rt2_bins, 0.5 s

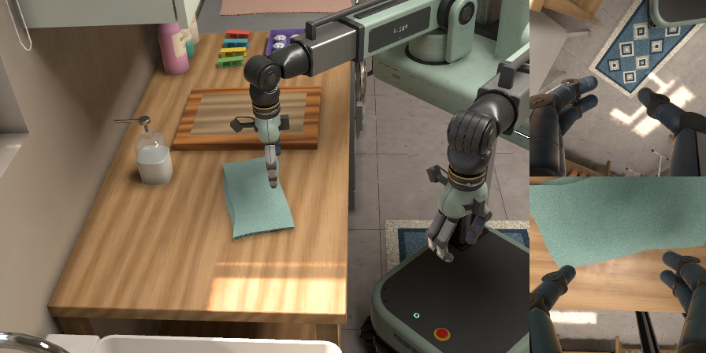R 581 -196 96, -1 0 -100, -63 -78 0, 97, tips 0 -57 145, 12 57 146, -12 57 146. L 545 291 167, 0 0 -100, -99 17 0, 44, tips 0 31 145, 12 -30 147, -12 -30 146. Camera 1302 800 1051, -45 -64 -62, -77 63 -9

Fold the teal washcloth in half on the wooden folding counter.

0 140 114 90 129 128 145 60 128 128 128 128 128 128 128 128 128 128 128 128 128 128 128 166 128 128 128 128 128 128 128 128 128
